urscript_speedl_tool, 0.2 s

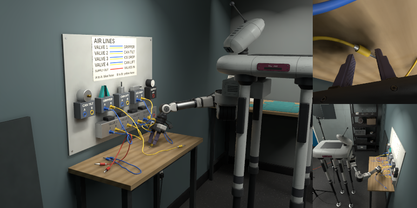R -26 601 1854, -36 89 -28, 61 0 -79, 38. Base. Camera 1491, 0 19 98, 100 0 0

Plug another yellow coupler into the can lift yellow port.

speedl(in_tool([0.028, -0.002, 0.064, -0.03, -0.03, -0.03]), a=5)
rq_move(168)
set_base([0.000, 0.000, 0.00])
